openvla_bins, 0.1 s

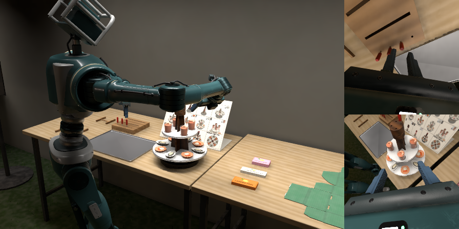R 131 -31 1443, -33 39 86, 90 -13 41, 75. L -304 4 2090, -1 95 32, 31 30 -90, 27. Base. Camera 1543, 0 -95 -32

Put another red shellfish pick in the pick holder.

128 128 128 128 128 128 174 128 129 129 128 128 128 62 128 128 128
